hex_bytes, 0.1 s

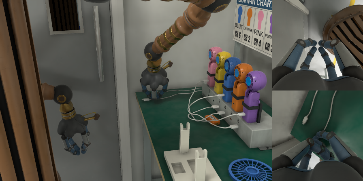R 72 568 1301, 3 92 40, -7 40 -92, 0, tips 0 35 115, 10 -2 179, -1 -7 139, -9 0 178. L -276 716 1074, 13 99 9, 82 -6 -57, 16, tips 0 18 179, 18 0 178, 0 -18 179, -17 0 178. Base. Camera 1386, -1 38 93, 100 4 0

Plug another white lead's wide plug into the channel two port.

8228B27B68047F67DEFFF8008008008008008008008008007E97F8806800800800800800800EB5800800800800800800800800800800800800800800800
